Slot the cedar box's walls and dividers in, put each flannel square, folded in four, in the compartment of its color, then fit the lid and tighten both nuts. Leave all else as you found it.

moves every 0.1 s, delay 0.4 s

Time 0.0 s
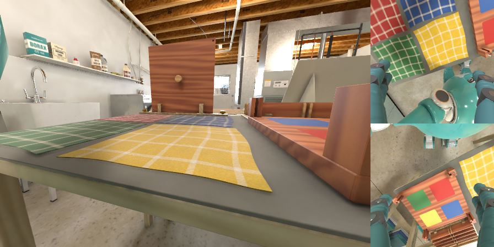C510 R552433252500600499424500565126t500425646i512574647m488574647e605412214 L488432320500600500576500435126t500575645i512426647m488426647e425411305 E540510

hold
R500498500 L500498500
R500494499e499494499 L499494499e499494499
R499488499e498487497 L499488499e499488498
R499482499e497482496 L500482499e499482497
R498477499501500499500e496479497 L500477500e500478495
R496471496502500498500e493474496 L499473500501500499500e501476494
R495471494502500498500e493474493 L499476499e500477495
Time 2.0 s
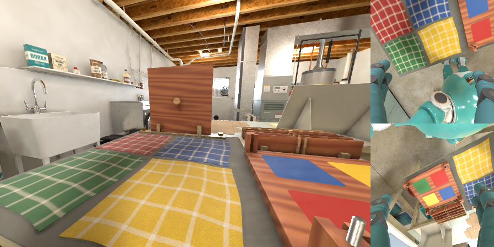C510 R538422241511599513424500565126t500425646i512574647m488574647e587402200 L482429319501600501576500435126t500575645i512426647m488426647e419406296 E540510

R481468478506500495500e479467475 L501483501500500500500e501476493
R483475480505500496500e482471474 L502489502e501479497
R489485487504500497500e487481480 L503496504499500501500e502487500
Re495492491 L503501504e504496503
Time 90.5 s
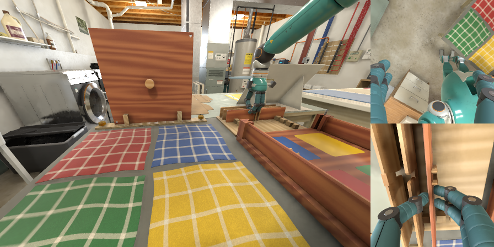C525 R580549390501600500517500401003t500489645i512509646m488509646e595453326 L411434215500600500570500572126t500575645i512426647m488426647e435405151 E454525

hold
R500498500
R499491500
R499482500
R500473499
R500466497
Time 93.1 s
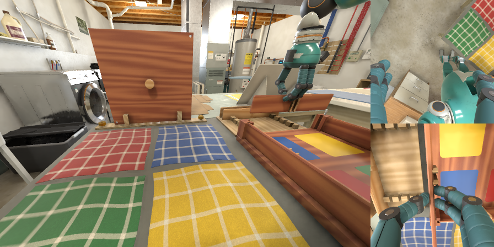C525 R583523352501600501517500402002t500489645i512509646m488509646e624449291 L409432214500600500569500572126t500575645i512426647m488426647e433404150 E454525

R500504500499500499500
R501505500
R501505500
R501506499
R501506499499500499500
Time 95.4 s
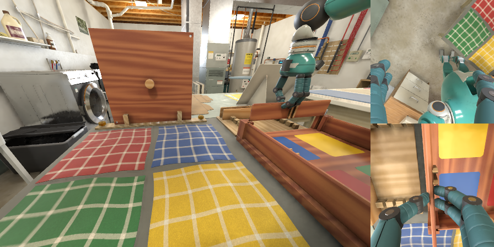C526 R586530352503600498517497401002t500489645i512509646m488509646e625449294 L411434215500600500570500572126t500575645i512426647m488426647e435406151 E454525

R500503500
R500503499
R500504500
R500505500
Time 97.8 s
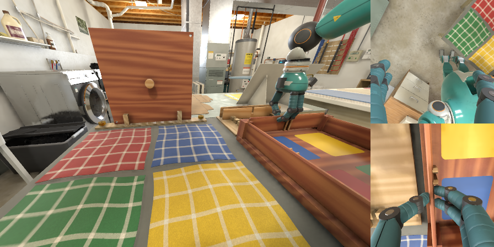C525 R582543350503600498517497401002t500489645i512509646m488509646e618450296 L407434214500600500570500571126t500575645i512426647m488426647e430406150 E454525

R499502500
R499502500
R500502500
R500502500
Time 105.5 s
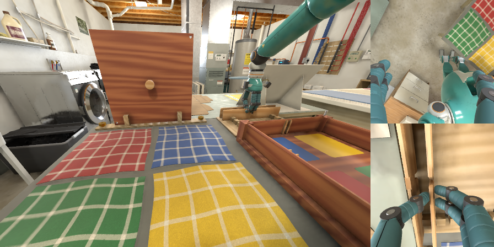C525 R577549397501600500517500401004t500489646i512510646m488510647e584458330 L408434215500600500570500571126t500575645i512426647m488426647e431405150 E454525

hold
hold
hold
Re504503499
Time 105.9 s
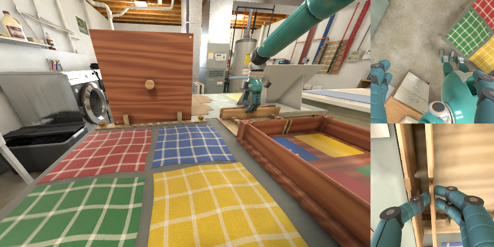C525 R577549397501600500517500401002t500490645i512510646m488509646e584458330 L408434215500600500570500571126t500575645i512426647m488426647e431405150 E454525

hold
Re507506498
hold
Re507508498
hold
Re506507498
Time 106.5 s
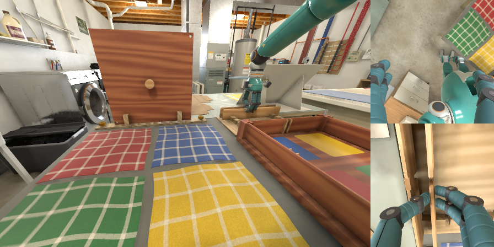C525 R577549397501600500517500401002t500490645i512510646m488509646e586459329 L407433215500600500570500571126t500575645i512426647m488426647e431405150 E454525

Re507509498
hold
Re505507498
hold
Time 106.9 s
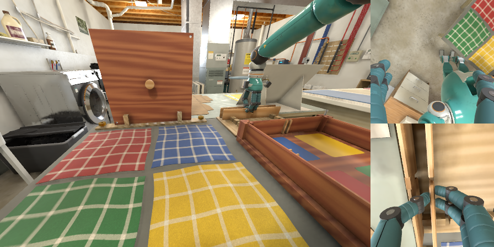C525 R577549397501600500517500401002t500490645i512510646m488509646e589462328 L408433214500600500570500571126t500575645i512426647m488426647e431405150 E454525

Re505509498
hold
Re505509498
Re506511498
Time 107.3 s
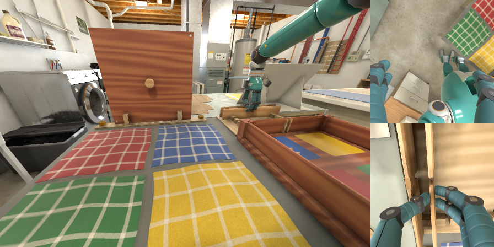C526 R580549398501600500517500401002t500490645i512510646m488509646e594465329 L411433215500600500570500572126t500575645i512426647m488426647e435405151 E454525

hold
Re504510498
Re505513497
Re504513498
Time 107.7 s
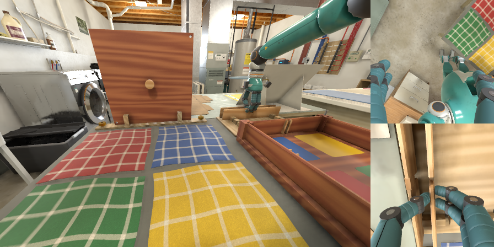C525 R577549397501600500517500401002t500490645i512510646m488509646e593469327 L407434215500600500570500571126t500575645i512426647m488426647e431405150 E454525

Re503512499
Re503512498
Re502514498
Re501515498
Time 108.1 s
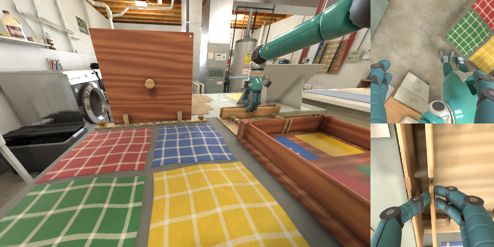C526 R581549398501600500517500401002t500490645i512510646m488509646e598474327 L411434215500600500570500572126t500575645i512426647m488426647e435406151 E454525

Re500516498
Re500515498
R500492500
R500482500
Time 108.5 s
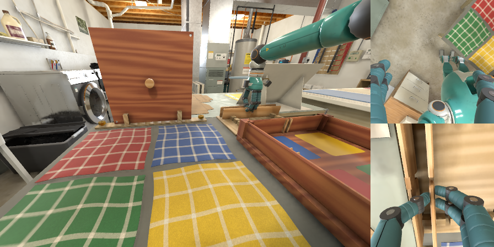C526 R580549398501600500517500401002t500490645i512510646m488509646e599479326 L411433215500600500570500572126t500575645i512426647m488426647e435405151 E454525

R500469500
R501460497e506482498
R501456495
R501457492
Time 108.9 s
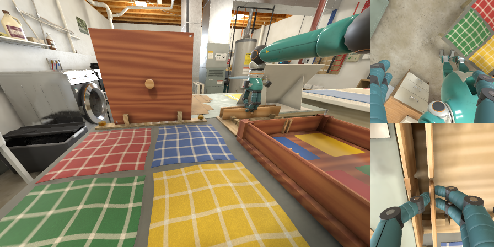C525 R577547396501600500517500401002t500490645i512510646m488509646e596482324 L407434214500600500570500571126t500575645i512426647m488426647e430406150 E454525

R503467486e514479491
R504481479e520486485
R504490474e522494483 Le501499499
R505491472e524504481 Le502498498
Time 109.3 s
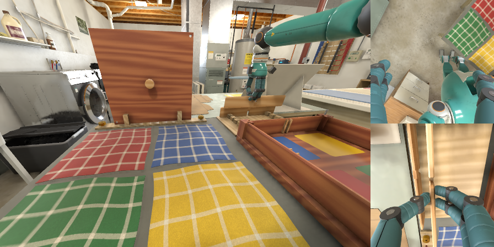C525 R581530396501600501517501401002t500490645i512510646m488509646e603472324 L411434215500600500570500572126t500575645i512426647m488426647e435406151 E454525

R507500468e524515480 Le499501502
R506497467
R507497463
R508496460e525508471
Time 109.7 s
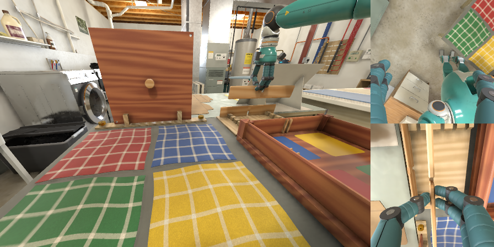C526 R582521387501600501517501401002t500490645i512510646m488509646e613469317 L412433215500600500570500572126t500575645i512426647m488426647e435405151 E454525

R507496458e524498471
R506497458e522495470
R506497458e521497469
R506499457e518504469
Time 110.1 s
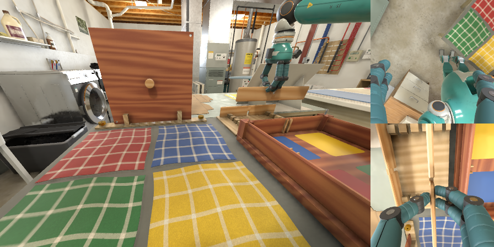C526 R585520371501600501517501401002t500490645i512510646m488509646e624475305 L411433215500600500570500572126t500575645i512426647m488426647e435405151 E454525

R506497458e516508469
R507500458
R507498458
R507500457
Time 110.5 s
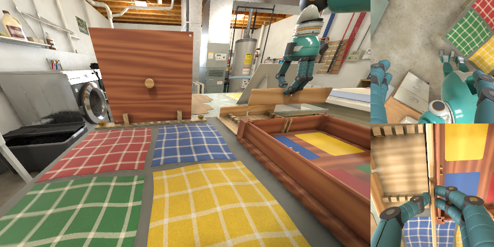C525 R584519350501600501517501401002t500490645i512510646m488509646e629475289 L407433214500600500570500571126t500575645i512426647m488426647e431405150 E454525

R507501457
R507503460
R506510467
R505515473
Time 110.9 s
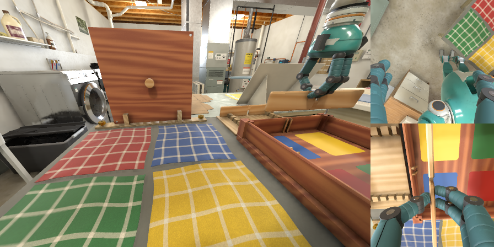C525 R588518331501600501517501401002t500490645i512510646m488509646e635480274 L407433214500600500570500571126t500575645i512426647m488426647e430405150 E454525

R503515480
R502510487
R501505494
hold
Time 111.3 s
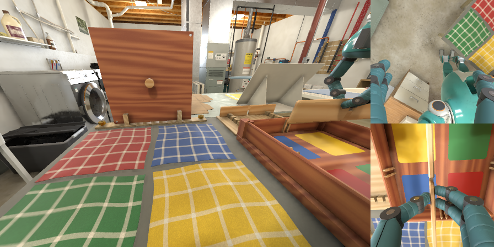C525 R590521315501600501517501401002t500490645i512510646m488509646e637485259 L407433214500600500570500571126t500575645i512426647m488426647e430405150 E454525

R500500500
hold
R500500500
R500502500499500500500
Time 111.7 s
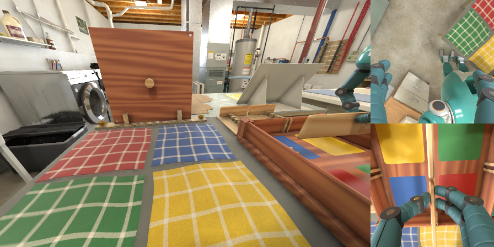C525 R591525310501600500517500401002t500490645i512510646m488509646e637487255 L407433214500600500570500571126t500575645i512426647m488426647e430405150 E454525

R500505500
R499505501499500500500
R499505501499500499500
R499505501499500499500
R499506500498500500500
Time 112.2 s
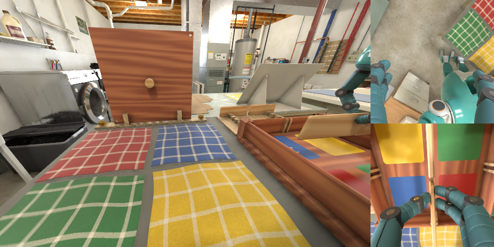C525 R591526310501600499517499401002t500490645i512510646m488509646e637487255 L407433214500600500570500571126t500575645i512426647m488426647e430405150 E454525

R499506500
R500504501499499499500
R500503500
hold
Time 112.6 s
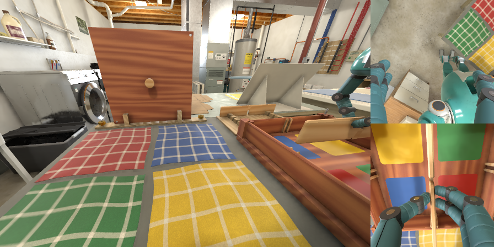C525 R591528310501600498517498401002t500490645i512510646m488509646e637488256 L407433214500600500570500571126t500575645i512426647m488426647e430405150 E454525

Rt500521489i500482492
hold
hold
hold
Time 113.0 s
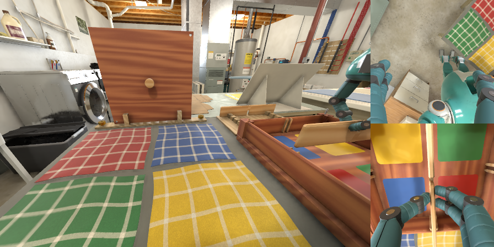C525 R591530310502600496518496402002t500490645i512510646m488509646e637488257 L407433214500600500570500571126t500575645i512426647m488426647e430405150 E454525

hold
R500500500500500499500
R500500500500500498500
R500501500500500498500
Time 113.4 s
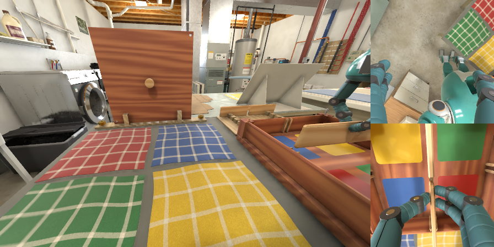C525 R590530310502600496517496402002t500490645i512509646m488509646e637488257 L407433214500600500570500571126t500575645i512426647m488426647e430405150 E454525

hold
R500502500
R500502500
R500503500
R500503500
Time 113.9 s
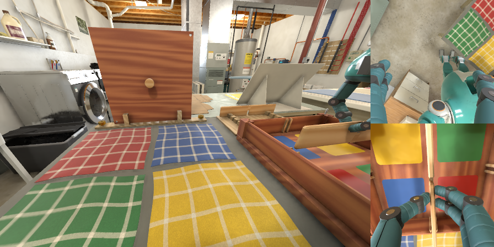C525 R591530310504600496517495402002t500490645i512509646m488509646e637487258 L407433214500600500570500571126t500575645i512426647m488426647e430405150 E454525

R500503500
R500503500
R500503500
R500504500
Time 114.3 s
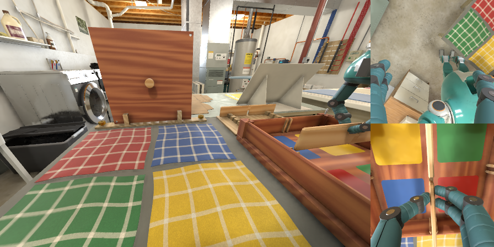C525 R591531310504600496517496402002t500490645i512509646m488509646e637488257 L407433214500600500570500571126t500575645i512426647m488426647e430405150 E454525

R500505500
R500505500
R500505500
R500505501
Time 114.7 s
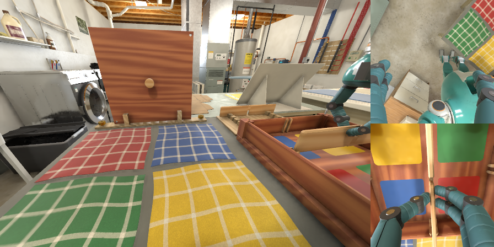C525 R591533310504600496517496402002t500490645i512509646m488509646e637488257 L407433214500600500570500571126t500575645i512426647m488426647e430405150 E454525

R500505501
R500505500
R500505500
R500505500
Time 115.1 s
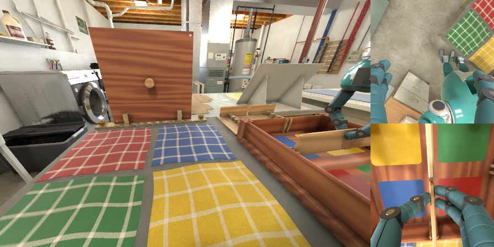C525 R591535310504600496517495402002t500490645i512509646m488509646e637489257 L407433214500600500570500571126t500575645i512426647m488426647e430405150 E454525

R500505500
R500505500
R500505500
R500505500i500482491
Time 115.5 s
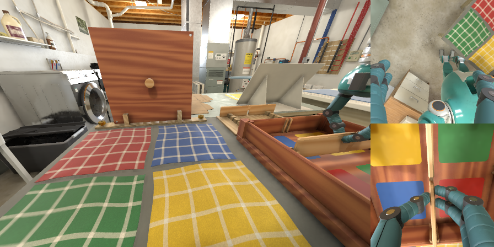C525 R591538310504600496517496402002t500490645i512510646m488509646e636490256 L407433214500600500570500571126t500575645i512426647m488426647e430405150 E454525

R499505500
R499505500
R500505500
R500505500
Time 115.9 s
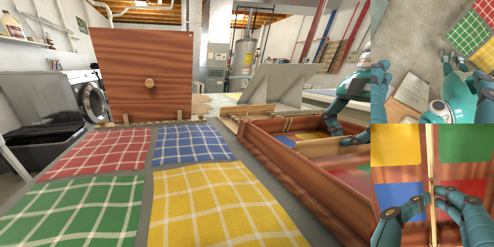C525 R591540310504600496517495402002t500490645i512510646m488509646e636491256 L407433214500600500570500571126t500575645i512426647m488426647e430405150 E454525

R500505500
R500506500
R500505500
R500503500
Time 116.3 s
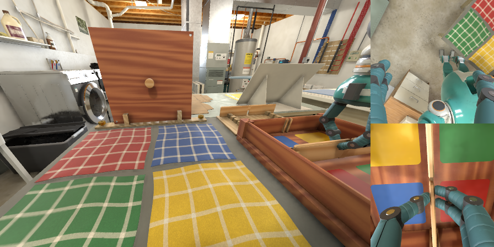C525 R590542310504600496517496402002t500490645i512509646m488509646e636492256 L407433214500600500570500571126t500575645i512426647m488426647e430405150 E454525

R500502500
R500502500
R500503500
R500503500
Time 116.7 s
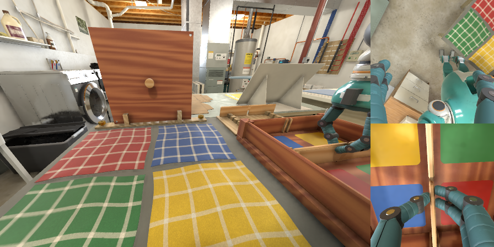C525 R590545310504600496517495402002t500490645i512509646m488509646e636493255 L407433214500600500570500571126t500575645i512426647m488426647e430405150 E454525

R500500500
hold
hold
hold
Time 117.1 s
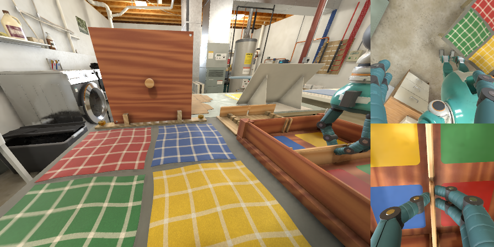C525 R590545310504600496517496402002t500490645i512509646m488509646e636493255 L407433214500600500570500571126t500575645i512426647m488426647e430405150 E454525

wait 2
Rt500518491i500484492m500484493
Rt500508497i500493497m500493497
Rt500499500i500501500m500501500
Rt500498500i500502500m500502500
Rt500497500i500503500m500503500
Rt500497500i500504500m500504500
Rt500493500i500507500m500507500
hold
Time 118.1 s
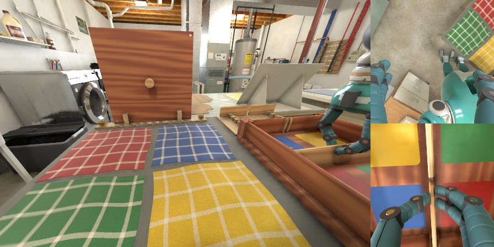C525 R594545312504600496518496402005t500489645i512511646m488511647e640493257 L411433215500600500570500572126t500575645i512426647m488426647e435405152 E454525

hold
hold
Rt500499500
hold
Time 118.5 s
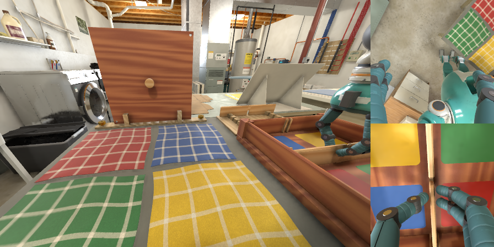C525 R590545310504600496517496402016t500483645i512516646m488516647e636493255 L407433214500600500570500571126t500575645i512426647m488426647e430405150 E454525

hold
R501496500
R501490500
R500484500
R499481499
R499486500
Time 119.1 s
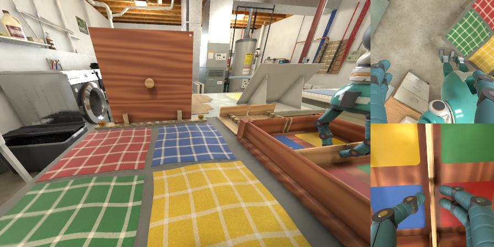C525 R590545310504600496517496402022t500480645i512519646m488519647e636493255 L407433214500600500570500571126t500575645i512426647m488426647e430405150 E454525

hold
hold
hold
R498494510501501501500m500499500
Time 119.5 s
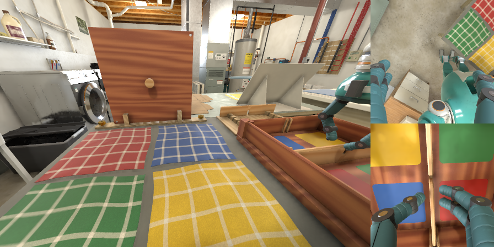C525 R590538310504600497517496402022t500480645i512519646m488519647e636490256 L407433214500600500570500571126t500575645i512426647m488426647e430405150 E454525

R496487521t500506498i500496499m500495498
R494482533502500502500t500503500i500497500m500497500
R493480542503500503500t500505499i500496499m500495499e498478535
R492485547502501502500t500512496i500490497m500490497e495474539
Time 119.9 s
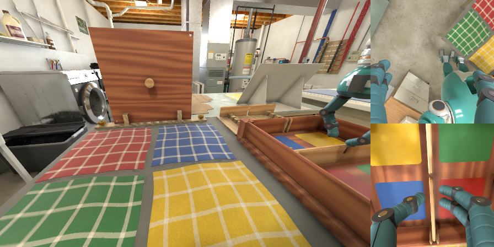C525 R590538311504600496517496402022t500480645i512519646m488519647e636490258 L407433214500600500570500571126t500575645i512426647m488426647e430405150 E454525

R492492549t500501500i500499500m500499500e490483542
R491497551t500495502i500503501m500504501
R490499551i500505502m500506502
R491501551
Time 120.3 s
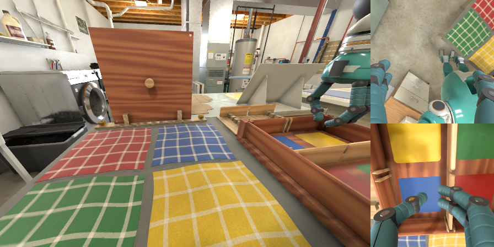C525 R588530327501600500516499401012t500485644i512515646m488514646e635483273 L407433214500600500570500571126t500575645i512426647m488426647e431405150 E454525

R491500553
R491501553
R491502550
R492501544e473486531
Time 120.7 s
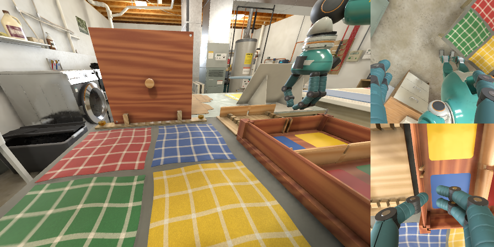C526 R588529351501600499516499401015t500484645i512515646m488515646e631477294 L411433215500600500570500572126t500575645i512426647m488426647e435405151 E454525

R494501536
R495502532
R495502529
R496501525
